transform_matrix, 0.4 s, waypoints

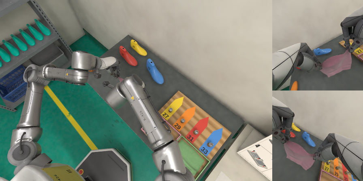R 643 60 282, 2 17 -99, 100 -9 0, 0, tips 17 43 136, 19 56 136, 7 49 68, -11 47 60. L 655 194 282, -1 -17 -98, -100 9 0, 0, tips 17 -43 135, 18 -56 136, 7 -48 68, -11 -47 60. Base. Camera 446 -186 978, 26 31 -91, 64 -76 -7
right matrix: 0.091 0.996 0.019 0.643 0.981 -0.093 0.168 0.060 0.169 0.003 -0.986 0.282; gripper: 0.000; thumb: 0.017 0.043 0.136; index: 0.019 0.056 0.136; middle: 0.007 0.049 0.068; ring: -0.011 0.047 0.060
left matrix: -0.093 -0.996 -0.014 0.655 -0.980 0.094 -0.175 0.194 0.175 -0.002 -0.985 0.282; gripper: 0.000; thumb: 0.017 -0.043 0.135; index: 0.018 -0.056 0.136; middle: 0.007 -0.048 0.068; ring: -0.011 -0.047 0.060
base: 0.000 0.000 0.000

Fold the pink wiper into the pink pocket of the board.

right matrix: 0.091 0.996 0.018 0.644 0.981 -0.092 0.168 0.009 0.169 0.002 -0.986 0.282; thumb: 0.020 0.068 0.126; index: 0.021 0.033 0.126; middle: 0.007 0.049 0.067
left matrix: -0.093 -0.996 -0.013 0.655 -0.980 0.094 -0.176 0.143 0.177 -0.003 -0.984 0.283; thumb: 0.020 -0.067 0.126; index: 0.022 -0.033 0.126
